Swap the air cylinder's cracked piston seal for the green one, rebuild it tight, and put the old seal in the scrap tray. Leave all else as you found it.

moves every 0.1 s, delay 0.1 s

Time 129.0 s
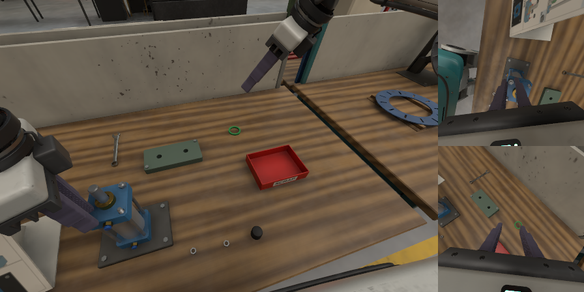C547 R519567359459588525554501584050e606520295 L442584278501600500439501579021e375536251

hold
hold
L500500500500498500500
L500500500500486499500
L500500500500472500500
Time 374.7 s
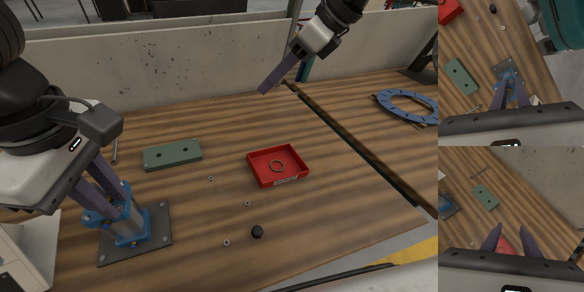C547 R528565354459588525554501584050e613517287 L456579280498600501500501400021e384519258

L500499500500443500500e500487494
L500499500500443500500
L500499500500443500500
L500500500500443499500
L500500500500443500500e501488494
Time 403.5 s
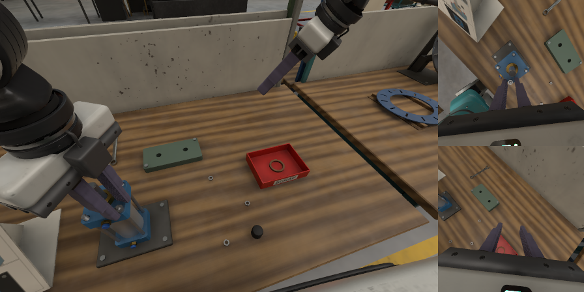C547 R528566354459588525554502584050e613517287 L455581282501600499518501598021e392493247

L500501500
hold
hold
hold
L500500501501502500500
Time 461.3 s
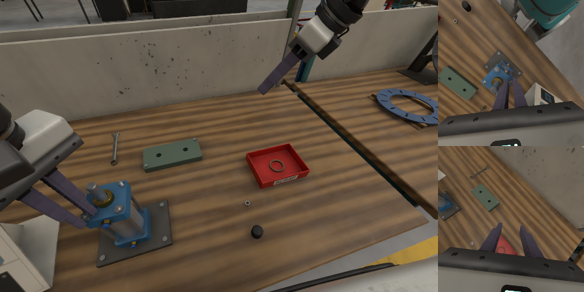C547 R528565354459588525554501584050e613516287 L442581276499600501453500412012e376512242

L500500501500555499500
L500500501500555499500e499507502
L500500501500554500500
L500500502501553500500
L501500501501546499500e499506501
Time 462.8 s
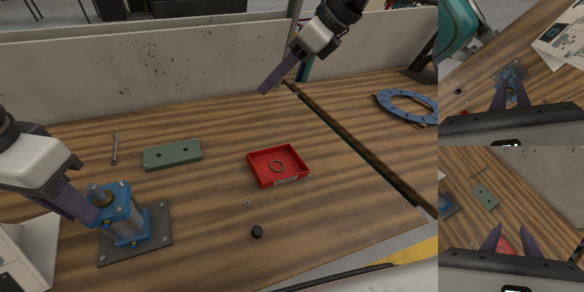C547 R528566354459588525554501584050e613517287 L442579277501600502400501509021e375516243

L500499500500443500500
L500499500500443500500e502492497
L499500500500443500500
L500500500500444500500e502490495
L500500500500444500500
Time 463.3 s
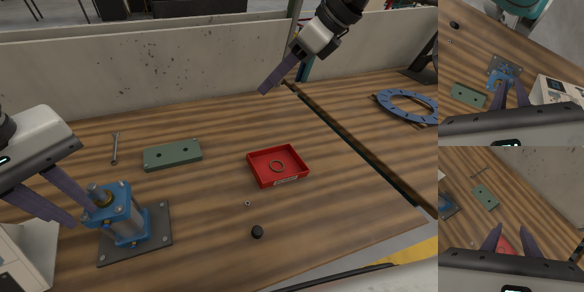C547 R528566354459588525554502584050e613517287 L442578276499600502446501416021e376511242

L500500500500443500500e503490496
L500500500500443500500
L500503500500443500500e503490496
L500505500500445500500
L500506499500453500500
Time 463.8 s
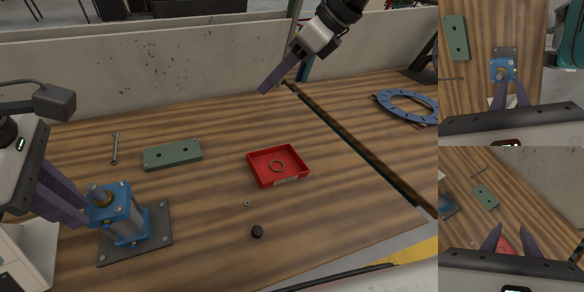C547 R528565354459588525554501584050e613516287 L443579276498600500549501413021e378506239

L500506499500464500479e502495498
L500504500500480500500e502495498
hold
hold
hold
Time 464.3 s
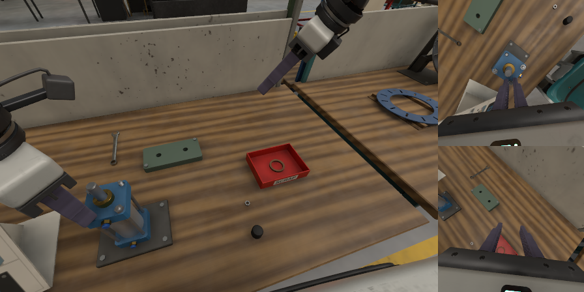C547 R528565354459588525554501584050e613516287 L444581277498600499588501452012e379503238

hold
L500500500500514500500
L500500500500530500500
L500500500500544500500e496508503
L500500500500552500500
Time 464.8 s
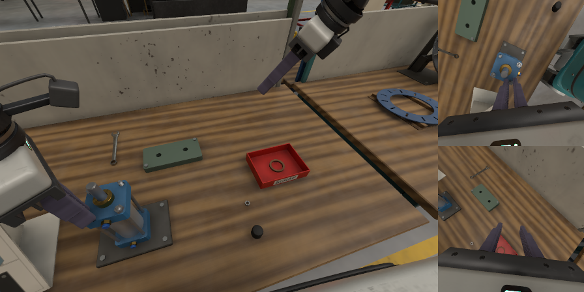C547 R528565354459588525554501584050e613516287 L443581276498600499568501427012e379505239

L500499500500556500500e496509503
L500499500500557500500
L500499500500557500500e497508503
L500499501500557500500
L500499501500556500500e498508503
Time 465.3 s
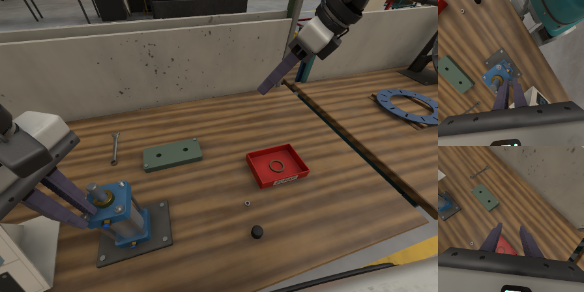C547 R528566354459588525554501584050e613517287 L443581276498600501468500405012e377510241

L500499501500556499500
L500499501500557500500e497508502
L500499501500557500500
L500499501501557500500e498506501
L500499501501555499500
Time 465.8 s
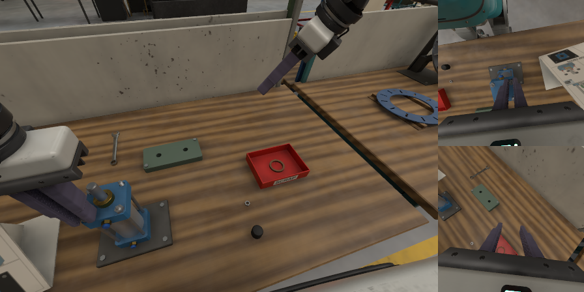C547 R528565354459588525554501584050e613516287 L442581276500600501401500484012e376515243

L500499502500547500500
L500499502500536500515
L500499502500520499509e499501499
hold
L500499502501501500500
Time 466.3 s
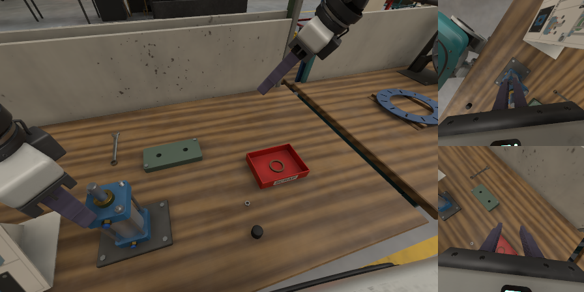C547 R528566354459588525554501584050e613517287 L441582277501600500412501548012e375518244

hold
hold
L500500499500497500500
L500498499500485500500
L501495499500471500500
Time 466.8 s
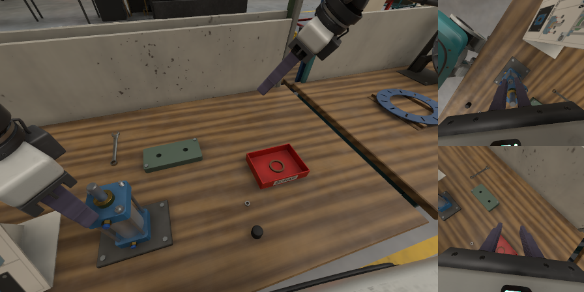C547 R528566354459588525554501584050e613517287 L441581277501600501410500544021e375518244

L500494500500457500500e502491497
L500494500500447500500e502488495
L500496499500444500500e502489495
L500499500500444500500e501491496
L500500500500443500500
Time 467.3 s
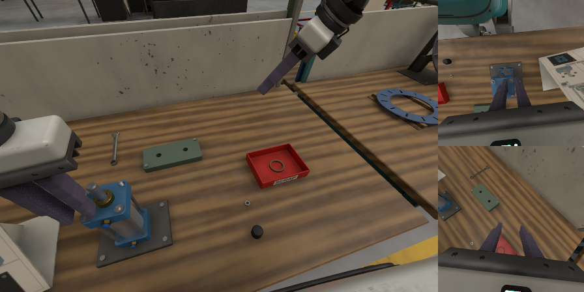C547 R528565354459588525554501584050e613516287 L442578276500600502410501457021e376513242

L500500500500443500500e502491496
L500500500500443500500
L500500499500443500500e501491495
L500500499500443500500
L500500500500444500500e503490496
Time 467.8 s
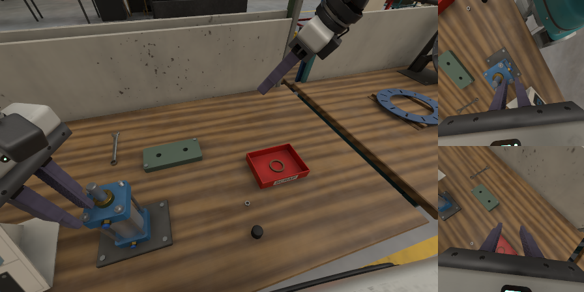C547 R528565354459588525554501584050e613517287 L443578276498600501497501400021e377508240

L500502501500444500500
L500505501500445500500e503491496
L500506500500453500500e503492497
L500505500500464500479e502494498
L500503500500480500500
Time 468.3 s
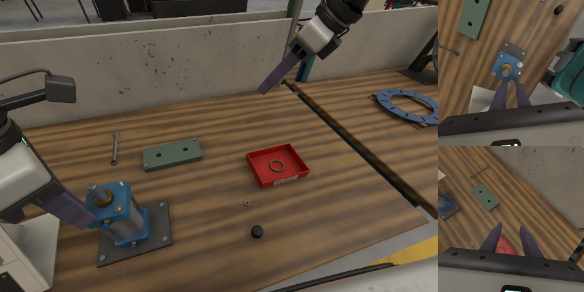C547 R528565354459588525554501584050e613517287 L443580277498600499581501442021e379503238

L500502500500493500500
hold
hold
hold
L500500500500503500500
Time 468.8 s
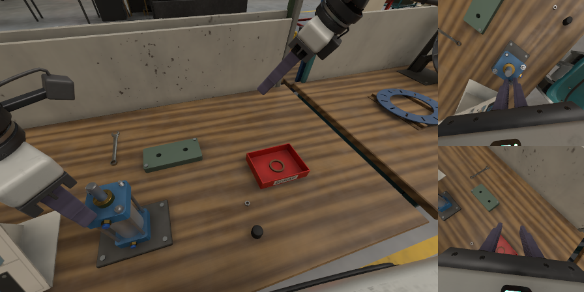C547 R528566354459588525554501584050e613516287 L444581277499600499588501452012e379503238

L500500500500515500500
L500500500500529500500
L500500500500543500500e497507502
L499500500500552500500
L499500500500556500500e496509503
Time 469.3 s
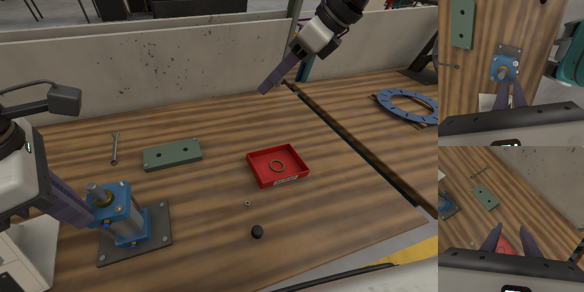C547 R528565354459588525554501584050e613516287 L443581276498600500552501415012e378505239

L499500500500557500500
L499500501500557500500
L499501501500556500500e498508503
L499500501500556500500
L500500501500557500500
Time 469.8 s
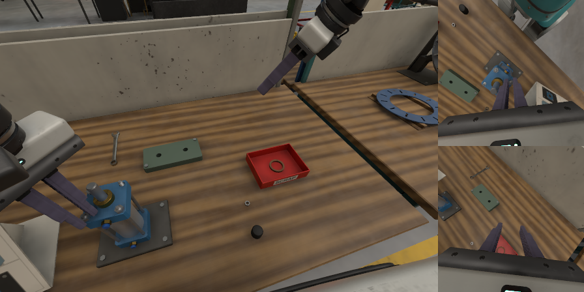C547 R528566354459588525554501584050e613517287 L442581276499600501449500414012e377511241

L500500502501557500500e498507503
L500500502501557500500
L500500502500557500500
L500500501500555500500e499506502
L500500501501547500500
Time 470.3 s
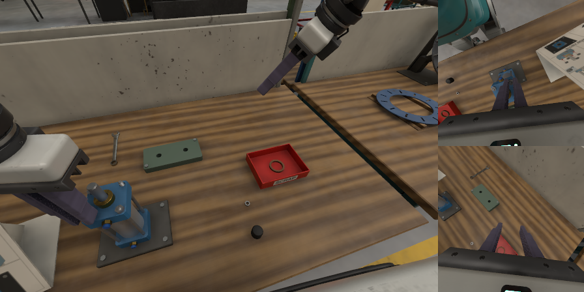C547 R528566354459588525554501584050e613517287 L441582276500600501400500506012e376516244

L500500502501536500515
L500500502500520500509
hold
hold
hold
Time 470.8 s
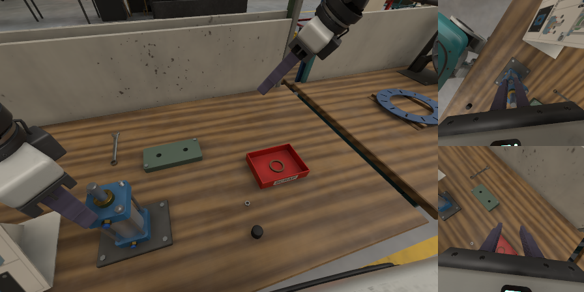C547 R528566354459588525554501584050e613517287 L441581277501600501412501548027e375518244

L501501499500500500500
L501500499500498500500
L500497500500485500500
L500495500500471500500e501491496
L500494500500457500500e501489495
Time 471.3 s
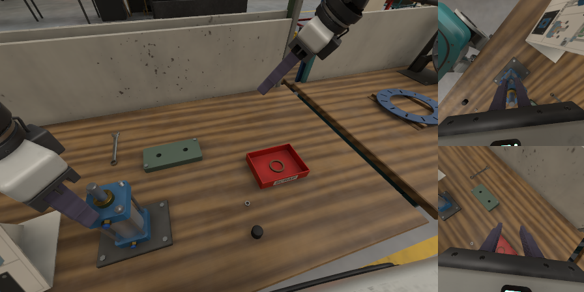C547 R528566354459588525554501584050e613517287 L442581277501600501406501534021e375517244

L500493500500448500500e501490495
L500496500500444500500e501491495
L500499500500443500500e502491496
L500499500500443500500
L500499500500443500500e502491496
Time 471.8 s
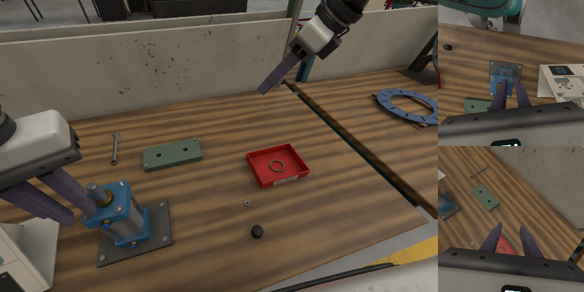C547 R528565354459588525554501584050e613517287 L442578276500600501422501438021e376512241

L500500500500443500500
L500500500500444500500e503490496
L500501500500444500500
L500501500500443500500e504489496
L500503500500443500500
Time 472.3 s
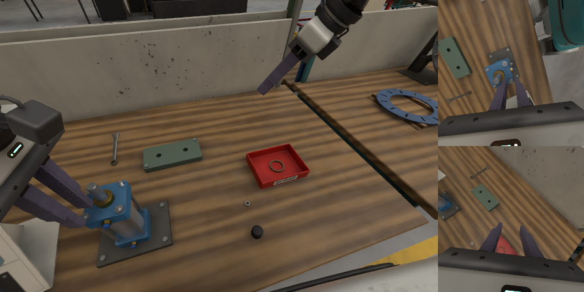C547 R528566354459588525554501584050e613517287 L443579276499600501519501402021e377507239

L500505500500445500500e505490497
L500506500500453500500
L500506501500464500479
L500504501500480500500
hold
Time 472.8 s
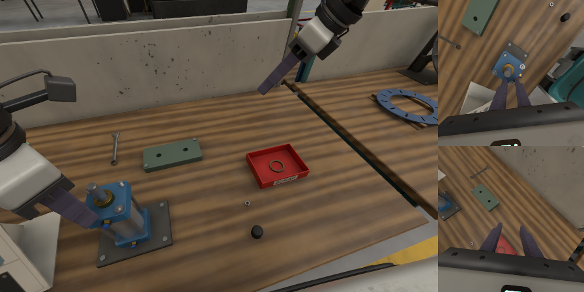C547 R528566354459588525554501584050e613517287 L444581277499600499587501450021e379502238

hold
L499500499500500500500
L499500500
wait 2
L499500500500515500500
L499500499500531500500e498505501
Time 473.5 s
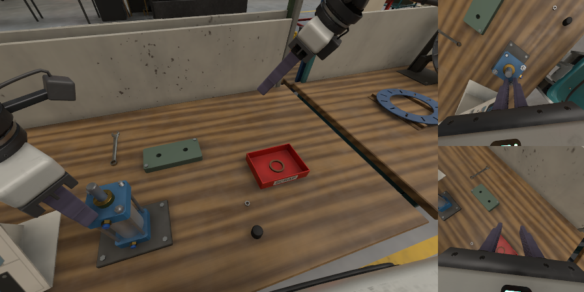C547 R528566354459588525554501584050e613517287 L444582277499600499588501452012e379502238

L499500499500543500500
L498500500500552501500
L498500500500557501500e497509504
L498500500500558501500
L497500501500558501500e497508503
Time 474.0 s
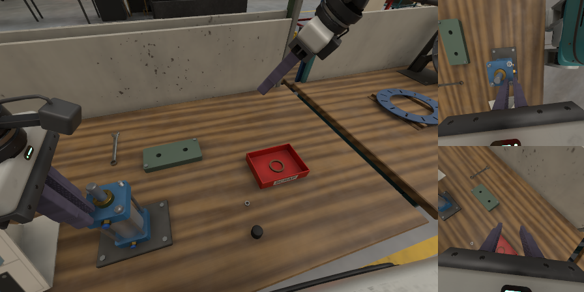C547 R528566354459588525554501584050e613517287 L443581276499600500512501401012e377508240

L497500501500557500500
L497500502501557500500e497509502
L497500502501557500500
L497500502501557500500
L498500503501558500500e498507502
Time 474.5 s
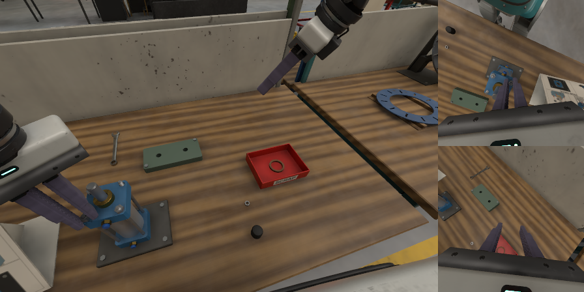C547 R528566354459588525554501584050e613517287 L442582276500600501424500435012e376512242

L498500503501558500500
L499500503501556500500
L499500503501547500500e499506502
L500500502501537499514
L500500502501521499509
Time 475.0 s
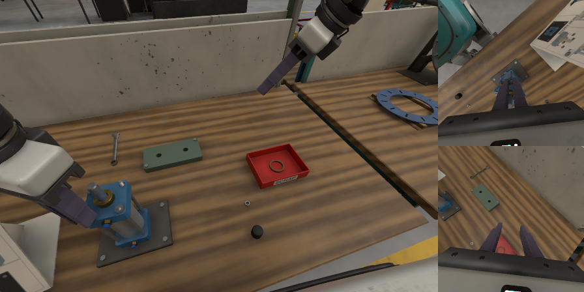C547 R528566354459588525554501584050e613517287 L441582276501600500405501531012e375516244

L501500502501507500500
hold
hold
hold
L500499500501498499500
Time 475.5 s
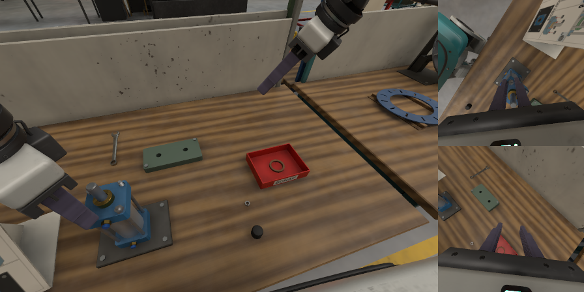C547 R528566354459588525554501584050e613516287 L441582277501600501412500548021e375517244

L500496500500486499500
L500494501500471500500e502492498
L500493501500457500500e504488497
L500494500500448500500e503489496
L500496500500444500500e502490496
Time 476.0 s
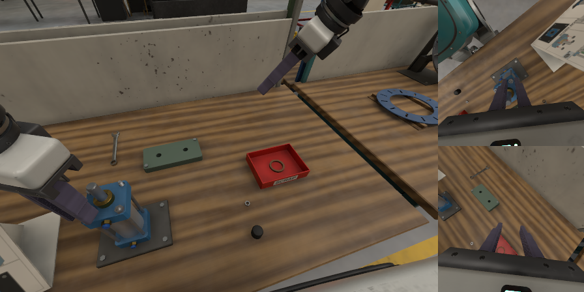C547 R528566354459588525554501584050e613516287 L441579277501600502400501509021e376514242

L500499500500443500500e502491497
L500500500500443500500
L500500499500443500500e503491496
L500499500500443500500
L500499500500444500500e503489495
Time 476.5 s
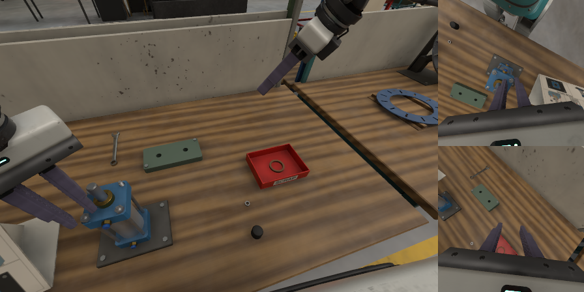C547 R528566354459588525554501584050e613517287 L442579276499600502446501416021e377509240

L500500499499444500500
L500501499500443500500e504490496
L500503500500443500500
L500506501500445500500e504490497
L500508500500453500500e504491498
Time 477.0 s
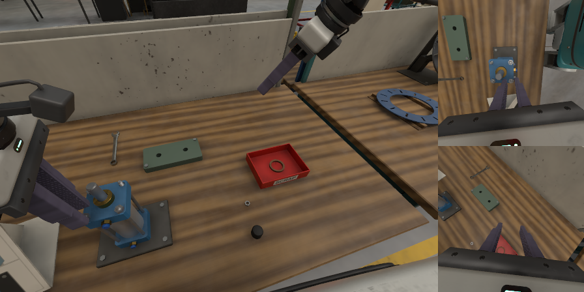C547 R528566354459588525554501584050e613517287 L443579276498600500549501413021e379504238

L501507499500464500479e503494499
L500504500500480500500
hold
hold
L500500500500502500500
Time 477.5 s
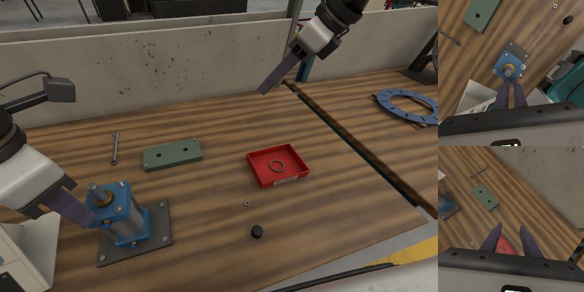C547 R528566354459588525554501584050e613517287 L444582277498600499588501452012e380501238

L500500500500514500500
L500500500500529500500
L500500500500543500500e496508503
L500500501500552500500
L500500501500556500500e497510504
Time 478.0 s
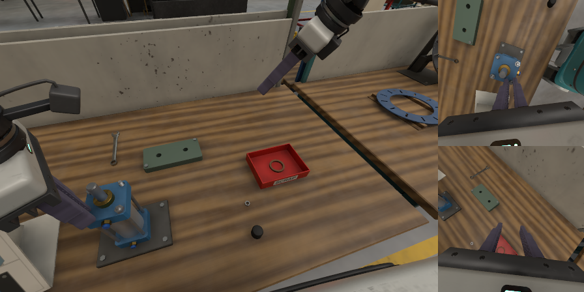C547 R528566354459588525554501584050e613517287 L443582276498600500561501421012e379504238

L500500501500557500500
L500500501500557500500e497509504
L500500501500557500500
L500500501500557500500e498508503
L500500501500556500500
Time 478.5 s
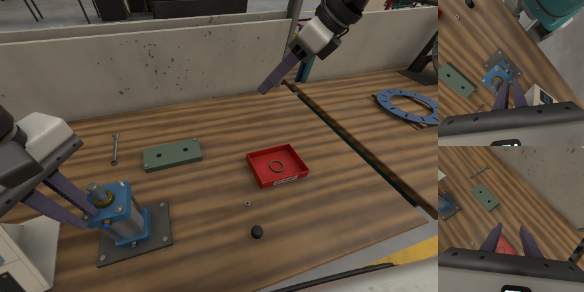C547 R528566354459588525554501584050e613517287 L442582276499600501458501409012e377510241

L500500501500556500500
L500499501500557500500e498507503
L500499501500557500500
L500499501500555500500e498507502
L500499501500547500500
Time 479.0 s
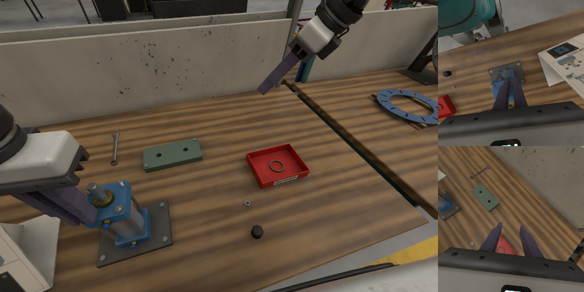C547 R528565354459588525554501584050e613517287 L441582277500600501400500495012e376514243

L500499501500536500515
L500499501500520500509
L500499501500507500500
hold
hold
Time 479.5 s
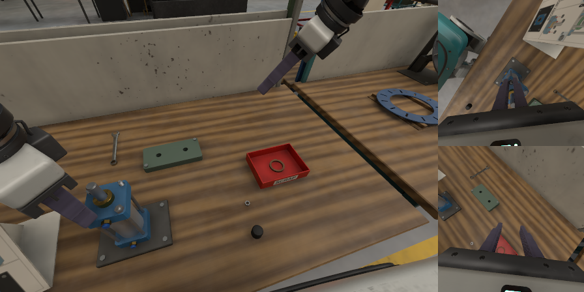C547 R528565354459588525554501584050e613516287 L441581277501600501413500549022e375517244

hold
L500500499500497500500
L500497499500485500500e500494497
L501494500500471500500
L501493500500457500500
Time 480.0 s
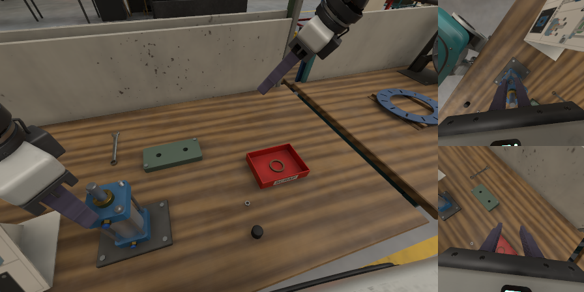C547 R528565354459588525554501584050e613516287 L441581277501600501408501540021e376516243

L500494500500448500500e502489495
L499496501500444500500e502488494
L500498500500443500500e502490495
L500500500500443500500
L500500500500443500500e503490496
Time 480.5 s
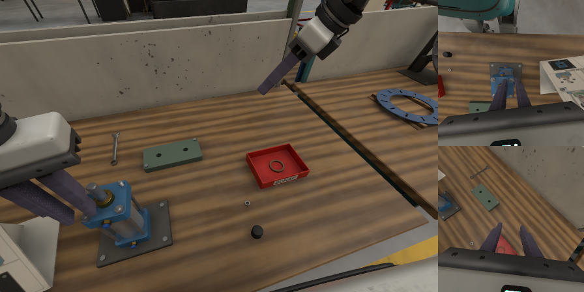C547 R528566354459588525554501584050e613517287 L442578276500600501415501447021e377510241

L500500500500443500500
L500499500500444500500e504489496
L500500500500444500500
L500500500500443500500e504489495
L500503499500443500500
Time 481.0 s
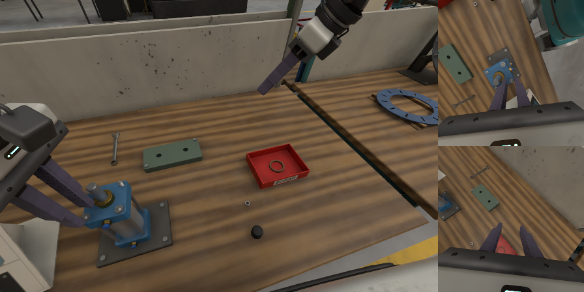C547 R528566354459588525554501584050e613517287 L443579276499600501508501400021e378505239

L500506499500445500500e505491497
L499507500500453500500e504492498
L499507500499464500479e503494499
L500505499500480500500
L500501500
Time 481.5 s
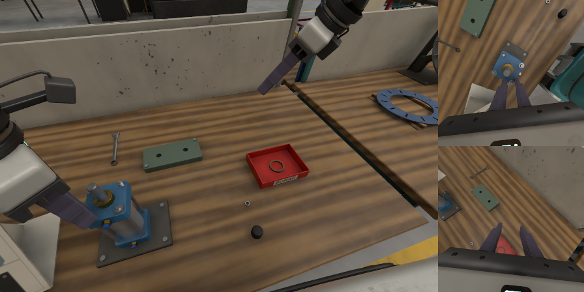C547 R528566354459588525554501584050e613517287 L443581277498600499585501447021e380500237

L499500500500499500500
hold
hold
L499500500500515500500
L499500500500531500500
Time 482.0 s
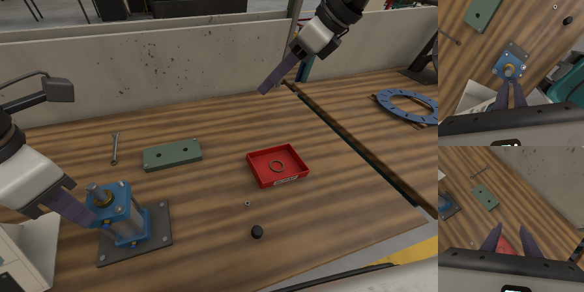C547 R528566354459588525554501584050e613517287 L443582277499600499588501452012e380500237

L500500500500544500500e497508504
L500500501500553500500
L500500501500556500500e497510505
L500500501500556500500
L500500501500557500500e497509504
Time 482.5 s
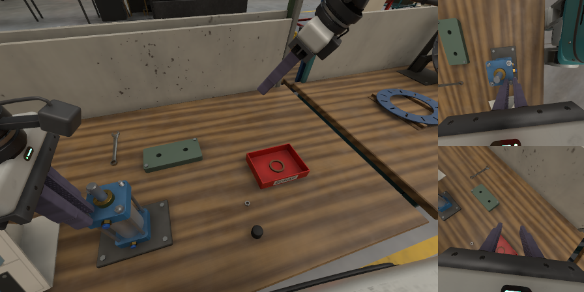C547 R528566354459588525554501584050e613517287 L443582276499600500522500402012e378505239

L500500501501557500500
L500500501501557500500e497509503
L500500501500557500500
L500500501500557500500e496508502
L500500501500556499500
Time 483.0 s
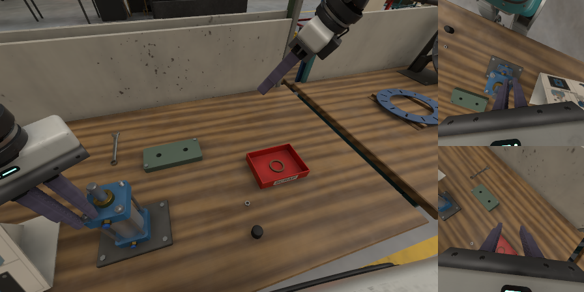C547 R528565354459588525554501584050e613517287 L442582276499600501424500435012e377511242

L500500501500556499500e497508501
L500500501501555499500
L500500501501547500500
L500500501500536500514
L500500501500521500509e499501500
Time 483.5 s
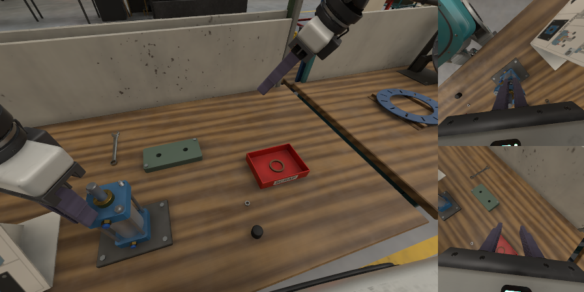C547 R528566354459588525554501584050e613517287 L441582277501600501405501531012e376515243

hold
hold
hold
hold
L500500499500497500500
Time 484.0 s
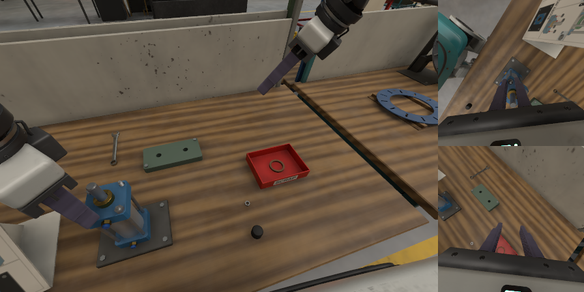C547 R528566354459588525554501584050e613516287 L441582277501600501413501548021e376516243

L500497500500485500500
L500493500500471500500
L500492500500458500500e502489496
L501493500500448500500e503487495
L501496500500444500500e503489496
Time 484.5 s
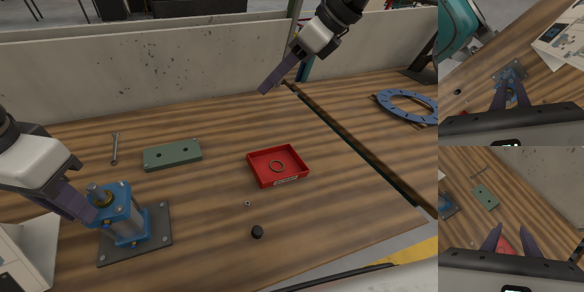C547 R528566354459588525554501584050e613517287 L441580277501600501400501509021e376513242

L500499500500443500500e503490496
L500500500500443500500
L500500499500443500500
L500499499500443500500e503489495
L500499500500443500500
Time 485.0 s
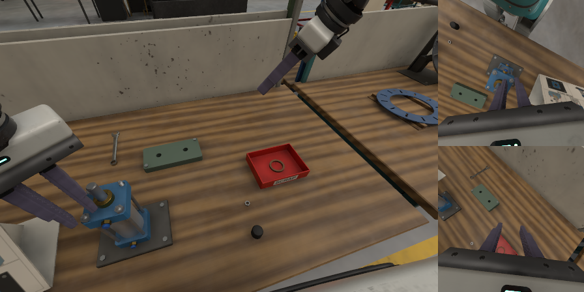C547 R528566354459588525554501584050e613516287 L442578276499600501446501416021e377508240

L500500500500444500500e504489496
L500501500500444500500
L500503500500443500500e505489496
L499506499500445500500
L499508499500453500500e504492497
